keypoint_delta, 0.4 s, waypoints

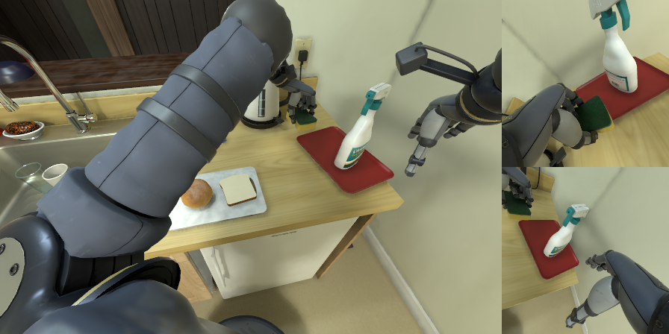R 308 255 284, 0 100 0, 55 0 84, 96, tips 15 -12 123, 21 106 124, 4 106 125, -13 107 122, -28 104 102. L 170 373 577, 12 98 -17, -94 6 -35, 28, tips 15 -17 125, 14 -75 126, 6 -44 71, -10 -41 63, -22 -40 57. Camera 498, 0 73 69, 100 0 0

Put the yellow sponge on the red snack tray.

R499500500 L574554501515498506488499492t500494499i501505499m500500502r500501501l501501501
